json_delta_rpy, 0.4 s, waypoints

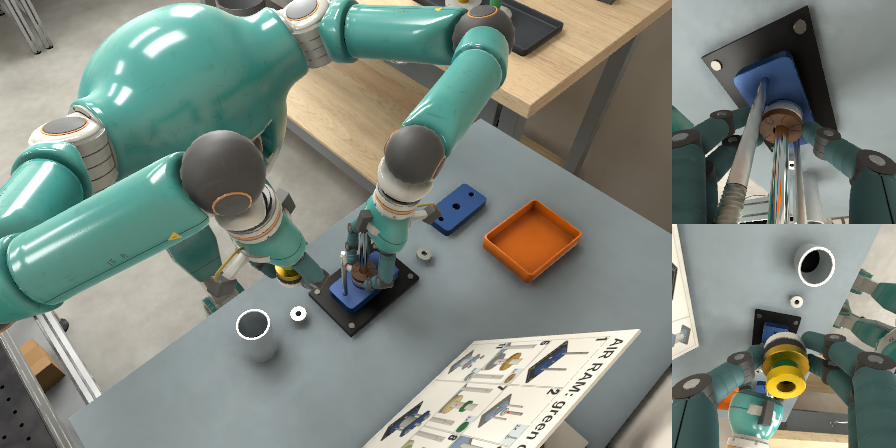R 483 -122 187, -6 23 -97, -97 -26 0, 30, tips 0 -24 145, 12 23 146, -12 23 146. L 483 5 54, -11 -24 -96, 91 -42 0, 36, tips 0 24 145, 12 -32 146, -12 -26 146. Base. Camera 807 -303 749, -48 38 -79, 66 75 -4

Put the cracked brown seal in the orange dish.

{"right": {"position": {"x": 0.1, "y": -0.1, "z": 0.4}, "grip": 0.12, "thumb": {"thumb_x": 0.0, "thumb_y": 6.4, "thumb_z": -2.0}, "index": {"index_x": 0.0, "index_y": -4.9, "index_z": -1.4}, "middle": {"middle_x": 0.0, "middle_y": -4.8, "middle_z": -1.3}}, "left": {"position": {"x": -0.1, "y": 0.0, "z": 6.2}, "rotation": {"roll": 0.1, "pitch": 0.2, "yaw": -0.1}, "grip": 0.15, "thumb": {"thumb_x": 0.0, "thumb_y": -6.7, "thumb_z": -1.5}, "index": {"index_x": 0.0, "index_y": 1.8, "index_z": 0.9}, "middle": {"middle_x": 0.0, "middle_y": 7.6, "middle_z": -1.5}}, "base": {"forward": -0.1, "left": -0.1, "turn_left": 0.0}}
